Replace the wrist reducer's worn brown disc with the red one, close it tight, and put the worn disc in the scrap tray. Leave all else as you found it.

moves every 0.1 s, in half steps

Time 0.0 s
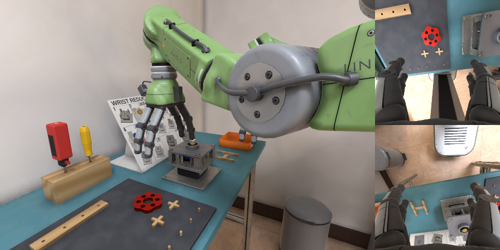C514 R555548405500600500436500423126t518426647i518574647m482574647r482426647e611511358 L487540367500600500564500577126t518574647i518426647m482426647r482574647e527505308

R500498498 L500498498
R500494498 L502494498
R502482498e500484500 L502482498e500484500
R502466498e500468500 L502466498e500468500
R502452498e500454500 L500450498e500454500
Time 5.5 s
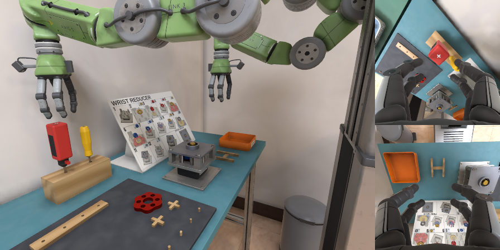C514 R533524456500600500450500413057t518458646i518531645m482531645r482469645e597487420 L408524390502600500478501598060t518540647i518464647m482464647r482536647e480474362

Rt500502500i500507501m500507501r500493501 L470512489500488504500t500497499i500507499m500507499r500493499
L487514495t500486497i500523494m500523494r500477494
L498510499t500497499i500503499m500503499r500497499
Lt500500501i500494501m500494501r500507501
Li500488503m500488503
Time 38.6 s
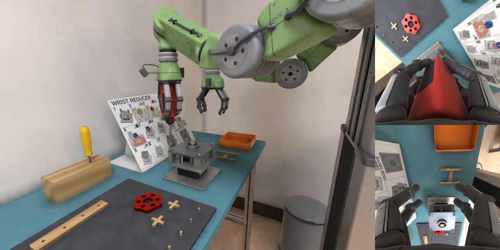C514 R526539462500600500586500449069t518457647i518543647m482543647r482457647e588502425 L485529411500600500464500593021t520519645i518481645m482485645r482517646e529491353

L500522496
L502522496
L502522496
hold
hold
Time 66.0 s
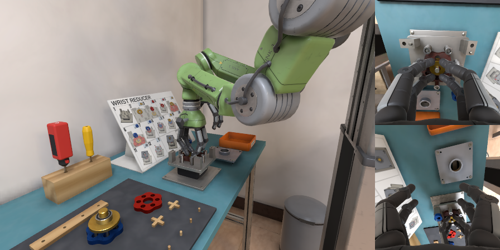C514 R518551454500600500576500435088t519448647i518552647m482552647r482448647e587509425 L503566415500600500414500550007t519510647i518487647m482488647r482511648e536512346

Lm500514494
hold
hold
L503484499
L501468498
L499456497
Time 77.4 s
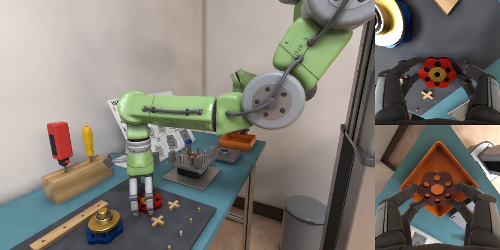C514 R562570492500600500526500404074t519455647i518545647m482533646r482468646e591514421 L468584371500600500483500599076t519546647i518454647m482453647r482547646e538512340

Lt500497500i500505500m500499500
Lt500497500i500505500
Lt500496500i500505500
Lt500496500i500505500
Lt500495500i500505500
Lt500495500i500505500
Lt500495500i500505500
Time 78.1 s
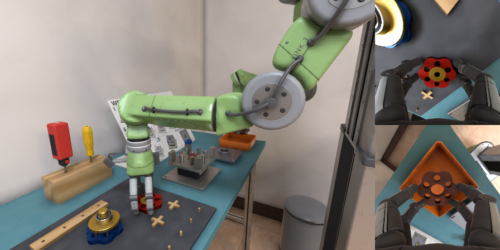C514 R562570492500600500526500404074t519455647i518545647m482533646r482468646e591514421 L468584371500600500483500599061t519537647i518460646m482452647r482547646e538512340

Lt500495500i500505500
Lt500495500i500505500
Lt500495500i500505500
Lt500501500i500505500
Lt500501500i500505500
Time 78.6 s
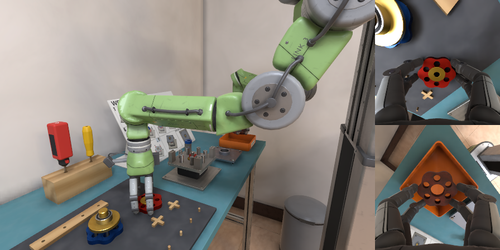C514 R562570492500600500526500404074t519455647i518545647m482533646r482468646e591514421 L468584371500600500483500599053t519533647i518464647m482451647r482547646e538512340

Lt500496499m500505500r500494500
Lt500488498i500513498m500515500r500484500
Lt500482496i500521495m500524498r500476498
Lt500482495i500524494m500526497r500475497
R501502498 L501498498
R502518494 L498480499m500526497
R503536493 L492454503
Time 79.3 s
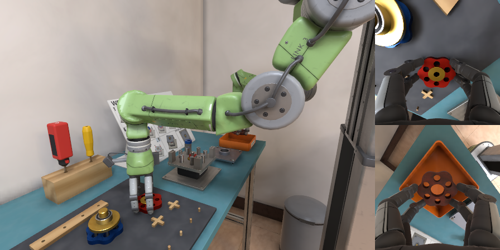C514 R562572492500600500526499404074t519455647i518545647m482533646r482468646e591514421 L468582371500600500483500599049t519530646i518466646m482453647r482543646e538511340

R502552494 L488430508
R502558496502502501500 L486414512
R501546498t499513499i501480498m501480496r501520496 L494410519
R502530496t499510499i501485499m501485497r501515497 L505414528501498498500
R503514499t500503500i500495500m500495499r500505499 L520430539501490498500
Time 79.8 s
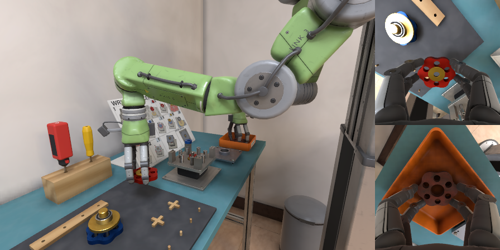C514 R562584491500600500525500403075t519455647i518545647m482533646r482467646e591516420 L466562376500600500483500599049t519530646i518466646m482453647r482543646e535507341

Rt500499500i500501500m500501500r500499500 L534450547499478497500
Ri500501500m500501500r500499500 L547470553498462499500
Rt500498500i500502500m500501500r500499500 L556482558500450500500
Rt500498500i500502500m500502500r500498500 L568494566501446498500
Rt500495500i500505500m500507500r500493500 L577496574501448498500
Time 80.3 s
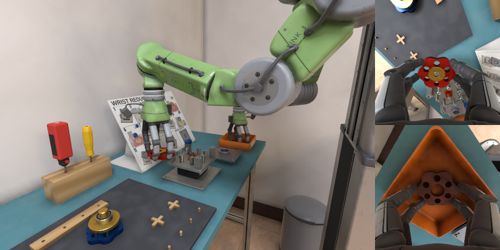C514 R562585491500600500526500403080t519452647i518548647m482535646r482465647e591516420 L478554390500600500450500587049t519530646i518466646m482453647r482543646e536506342

Ri500505500m500514500r500486500 L582500578500448500500
R501496498t500498500i500502500 L581498580502448501500
R501480498t500502500i500499500 L572500570503448499500
R501458498i500497500 L561502556503450499500
R497428497 L545516543501468498500
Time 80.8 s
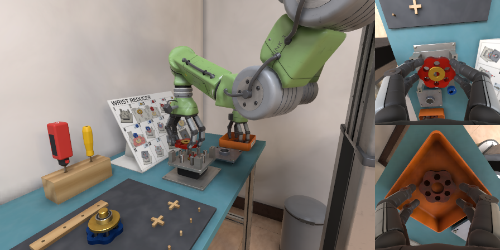C514 R562581491500600501526501403085t519450647i518551647m482549646r482452647e591516419 L497555409499600499417500555049t519530646i518466646m482453647r482543646e536509345

R491412492498498499500 L532530531
R462424482498490499500 L520532515503498499500
R432452471498480499500 L507524503503500499500
R413472463500474500500 L501512498
R407480458499472502500t500503500i500497500m500497500r500503500
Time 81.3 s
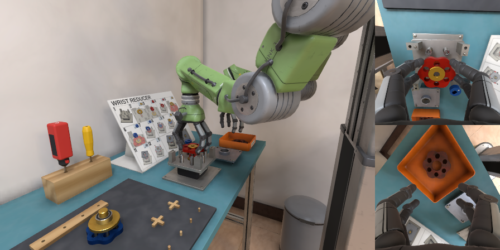C514 R550565486501600501537500407083t519451647i518549647m482549646r482451647e591513422 L502561414500600500414500550049t519530646i518466646m482453647r482543646e536512346

R408480450497470501500t500509500i500492500m500491500r500509500
R411476443497470501500t500512500i500488500m500488500r500512500
R420474432499470502500i500488500m500488500r500512500
R432470425499468502500t500508500i500488500m500488500r500512500
R445466420499468502500t500511500i500488500m500488500r500512500
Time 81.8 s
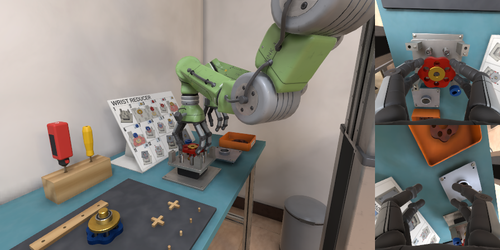C514 R530560473501600501558500418058t519463647i518537647m482536646r482464647e588512425 L502561414500600500414500551049t519530646i518466646m482453647r482543646e536512346

R455466422499472502500t500502500i500497500m500498500r500502500
R463472432497476501500t500507499i500490498m500491498r500509498
R472478447497480501500t500504500i500496500m500497500r500503500
R481484462497486501500t500504499i500495499m500495499r500505499
R489490476497492501500t500509498i500488497m500488497r500512497
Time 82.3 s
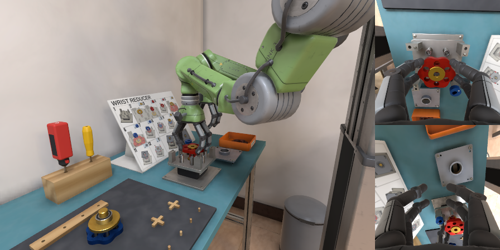C514 R520552456500600501574500433037t519473646i518526646m482526646r482474646e587510425 L502561413500600500414500551049t519530646i518466646m482453647r482543646e536512346

R495494487t500502500i500498500m500499500r500502500
R500496496500498500500t500506499i500493499m500494499r500507499
Rt500496501i500507502m500507502r500493502
hold
R501500498t500496501
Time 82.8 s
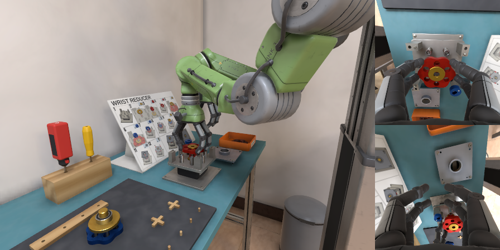C514 R518552454500600500576500435029t519476646i518521646m482522645r482479646e587510425 L502561413500600500414500551049t519530646i518466646m482453647r482543646e536512346

Rm500502501
hold
hold
hold
L500502500
L500506500
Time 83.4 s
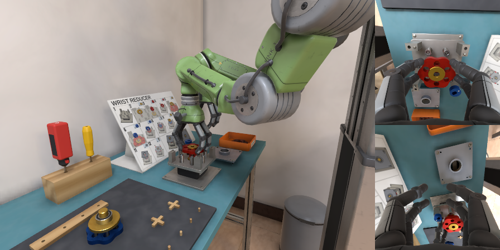C514 R518552454500600500576500435036t519474646i518526646m482526647r482474646e587510425 L502562414500600500414500551049t519530646i518466646m482453647r482543646e536512346

L500514500
L503518499t499484496i501524494m501526497r501477497
L503516499
L501512498
L500506500
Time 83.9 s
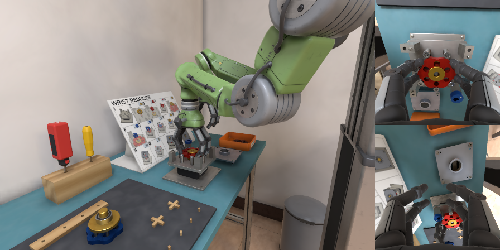C514 R518552454500600500576500435036t519474646i518526646m482526647r482474646e587510425 L502566414500600500414500551049t519531646i518466646m482453647r482543646e537513346

L501504498
L501504498
L501506498
hold
hold
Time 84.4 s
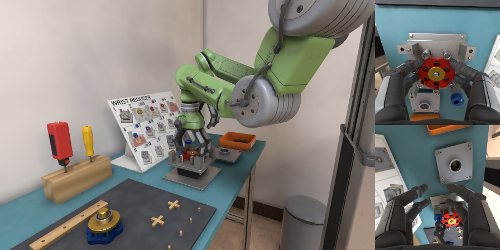C514 R518552454500600500576500435036t519474646i518526646m482526647r482474646e587510425 L501567414500600500414500551049t519531646i518466646m482453647r482543646e537513346

hold
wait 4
L503504499t500481495i501528492m501531495r501471495
L503510499t500485496i501522495m501525497r501477497
L503510499t500495499i500508499m500508500r500492500
L501504498t500501500i500499500m500499500r500501500
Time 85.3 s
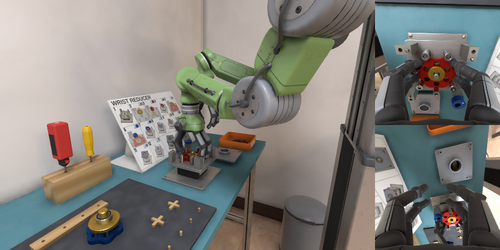C514 R518552454500600500576500435036t519474646i518526646m482526647r482474646e587510425 L502569414500600500414500551050t519531647i518465647m482453647r482544647e537514346

Lt500501500i500499500m500499500r500501500
Lt500502500i500498500m500498500r500502500
Lt500502500i500498500m500498500r500502500
Lt500507500i500493500m500495500r500505500
Lt500516500i500488500m500490500r500510500
Lt500517500i500486500m500489500r500511500
Lm500493500r500507500
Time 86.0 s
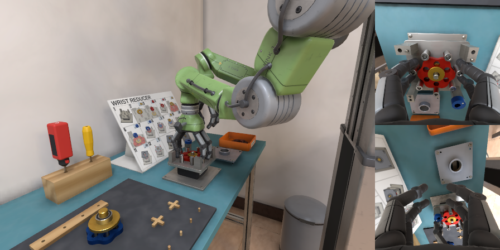C514 R518552454500600500576500435036t519474646i518526646m482526647r482474646e587510425 L502569414500600500414500551079t519548647i518453647m482442647r482555647e537514346

Li500495500m500499500r500501500
Lm500502500r500497500
Lm500504500r500496500
L501496498m500505500r500496500
L501478498m500505500
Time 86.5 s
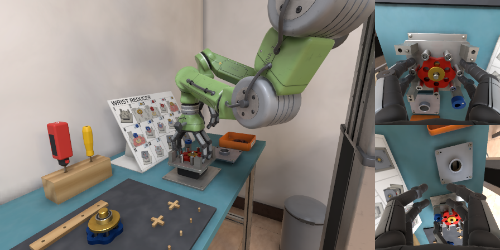C514 R518552454500600500576500435036t519474646i518526646m482526647r482474646e587510425 L502569414500600500414500551088t519552647i518448647m482442647r482554647e537514346

R501498498499502502500 L501456498m500505500
R495494491498506504500 L500440496
R487490484497514507500 L493434486t499499500i500502500r500498500
R473492467493526512500 L473450462t499496500i500504500m500504500r500496500
R459496454490540518500 L450474438m500504500r500496500
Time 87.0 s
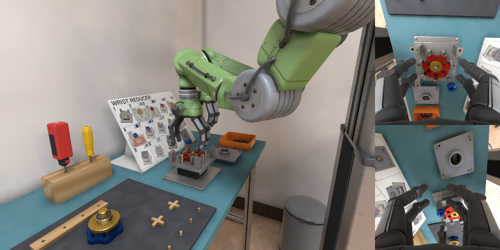C514 R515551451495600497569502428036t519474646i518526646m482526647r482474646e586511425 L499556410500600500414500551085t518551647i518449647m482448647r482551647e537510345

R449498446487548521500 L432492419t500499500i500504500r500496500
R448498443486550522500 L427498410t500492500i500514500m500514500r500486500
R450498444486548522500 L425500405t500501500i500501500m500501500r500499500
R454500446488546523500 L427500406t500493499i500510499m500512499r500490499
R461502453489542521500 L426500408t500503500i500494500m500495500r500506500
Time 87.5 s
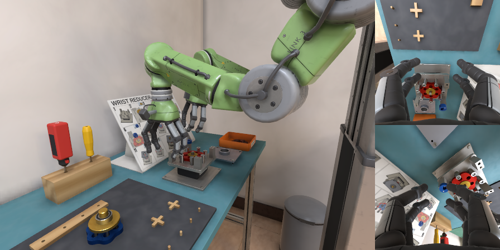C514 R501550437475597494532502405036t519474646i518526647m482526647r482474646e588516425 L480555388501600501414500551072t518546647i518458647m482457647r482542647e538509340

R470506463490534518500 L426500408i500494500r500506500
R483512480493518510500 L424500407
R493516491498506504500 L423500409
R499512497 L425498410
L426502408
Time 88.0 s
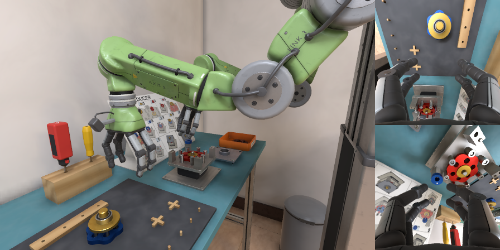C514 R496553432466594494517500401036t519474646i518526647m482526647r482474646e590517424 L460555364501600501414500551080t518548647i518452647m482453647r482548647e532507341

L433516411
L447532421
L473548445
L495556470
L505548487
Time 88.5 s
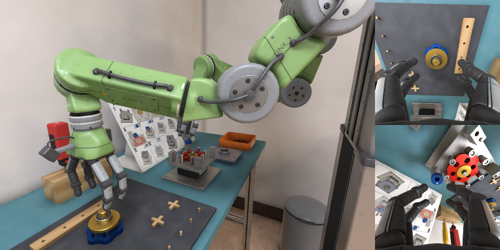C514 R496553431466594494517500401036t519474646i518526647m482526647r482474646e590517424 L449564347501600500414501551080t518548647i518452647m482453647r482548647e525509340

L507532494
L505514498
hold
L502500501
hold
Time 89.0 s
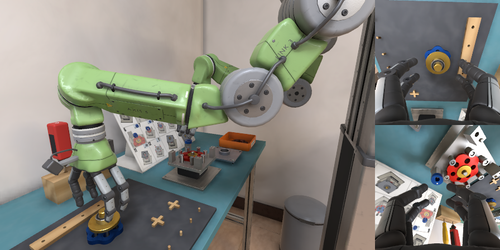C514 R496553432466594494517500401036t519474646i518526647m482526647r482474646e590517424 L450568347500600500414500551080t518548647i518452647m482453647r482548647e527510340

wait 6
L502498501
hold
hold
R502514501500502500500
R504528502
R502530501499502502500
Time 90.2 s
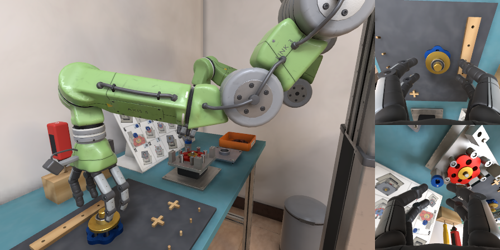C514 R496556432467594495516500401036t519474646i518526647m482526647r482474646e591518424 L450568347500600500414500551080t518548647i518452647m482453647r482548647e527510340

R502522501t500502500i500497500m500497500r500502500
R503512499t500508500i500495500m500495500r500508500
R504506500t500507500m500495500r500504500
Ri500495500m500495500r500505500 L503498499
Rt500499500i500498500m500495500r500505500
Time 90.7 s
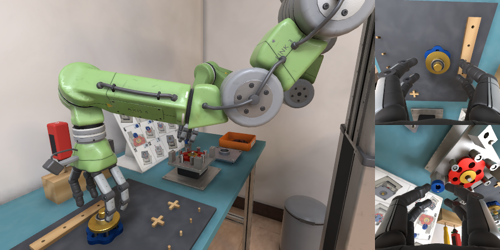C514 R496560432466594495516500401025t519480647i518522647m482521647r482479646e592518424 L450568347500600500414500551080t518548647i518452647m482453647r482548647e527510340

Rt500503499i500495498m500495498r500505499
Rt500508497i500489496m500491496r500509496
Rt500507498i500492497m500494497r500506497
Rt500507498i500492498m500495499
Rt500507498i500491498r500502500
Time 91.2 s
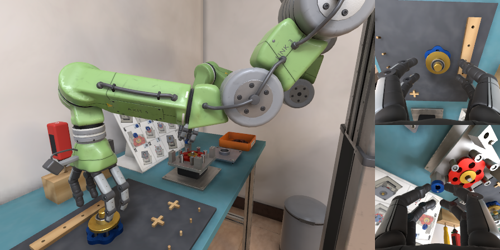C514 R496560432466594495516500401023t519481646i518520646m482512644r482488643e592518424 L450568347500600500414500551080t518548647i518452647m482453647r482548647e527510340

Rm500498500
Ri500490497
Rt500507498i500489497r500501500
R501496498t500509497i500487496m500497499r500503499
R503484493500498500500
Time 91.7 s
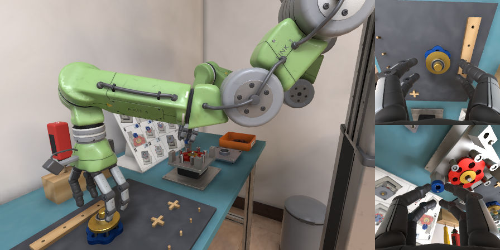C514 R496560432466594495516500401023t519482646i518520646m482510644r482490643e592518424 L450568347500600500414500551080t518548647i518452647m482453647r482548647e527510340

R506472485500492500500i500487496m500497499r500503499
R507478479500474500500
R506490475500456500500t500510497i500486495m500498499
R509498469500446500500r500502499
R512498462500444500500t500511497i500484495m500497499r500503499
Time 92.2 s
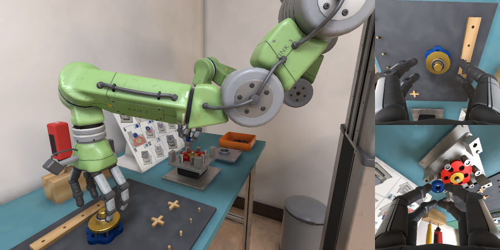C514 R497556426469594486542500409022t519482646i518520646m482507643r482493643e591517424 L450568347500600500414500551080t518548647i518452647m482453647r482548647e527510340

R511498459498444499500t500512496i500482494m500496498r500505498
R511500459498444499500t500513495i500480493m500494497r500506497
R508500466500446500500
R506500475500448500500i500482493m500496498r500504498
R506508475500458500500t500512495i500483494r500503499
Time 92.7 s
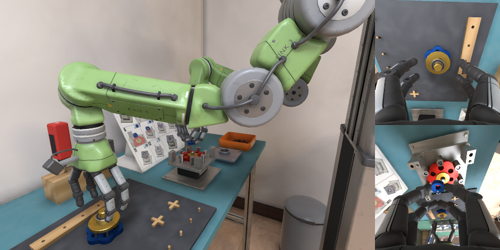C514 R500556417478594474577500436022t519482647i518520646m482506642r482494642e587517425 L450568347500600500414500551080t518548647i518452647m482453647r482548647e527510340

R509518473500472500500m500497499
R509522480
R504518491
R503512497
hold
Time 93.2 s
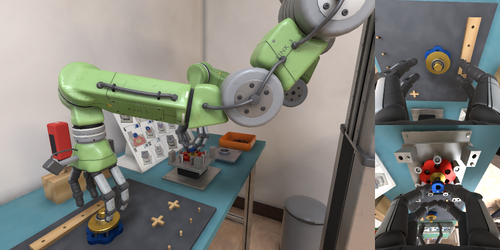C514 R501560412483594470587500450022t519482646i518520646m482507642r482494642e587517425 L450568347500600500414500551080t518548647i518452647m482453647r482548647e527510340

hold
hold
hold
R503498499500498500500
hold
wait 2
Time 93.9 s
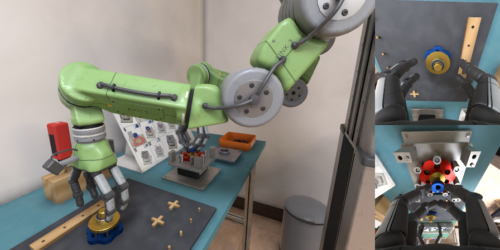C514 R501561412484594470587500451022t519482646i518520646m482507642r482494642e587517425 L450568347500600500414500551080t518548647i518452647m482453647r482548647e527510340

R502504501 L503520499500498500500
R502510501 L503544499
R502512501 L503560499
R502510501 L500560500
R502506501499498502500 L502546501
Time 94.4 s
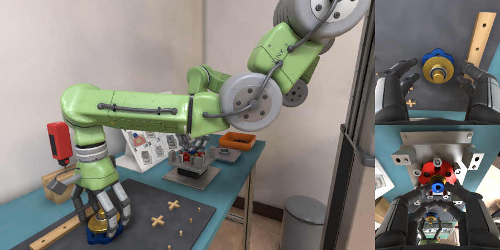C514 R501563412484594470587500451022t519482646i518520646m482507642r482494642e587517425 L450579347501600500413501550080t518548647i518452647m482453647r482548647e526512340

L503528499t500497500i500502500m500502500r500497500
R502498501500500500500 L503514499t500494500i500505500m500504500r500495500
Lm500504500
Li500505500m500504500r500495500
Lt500501500i500505500m500499500r500495500
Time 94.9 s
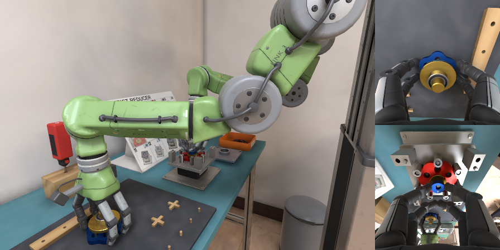C514 R501563412484594470587500451022t519482646i518520647m482507642r482494642e587517425 L450584347500600500413500550071t518544647i518456647m482455647r482545647e526513340

Li500500499m500499500r500499500
R503500499 Lt500492499i500511499m500512499r500489499
Lt500483498i500524497m500524497r500476497
Lt500477496i500533493m500533493r500466493
L502500501
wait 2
R502502501 L500498500
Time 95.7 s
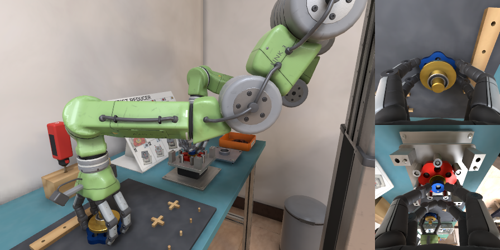C514 R501563412484594470587500451022t519482646i518520647m482507642r482494642e587517425 L450584347500600500413500550066t518542646i518459646m482458646r482543646e526513340

R502506501t500509497i500487496r500503499 L500494500
R502506501t500503499i500495499m500499500r500501500 L498484499
Rt500499500i500501500m500501500r500499500 L500474500
Rt500499500m500501500r500499500 L500456500
Rt500498500i500501500m500502500r500498500 L499440502
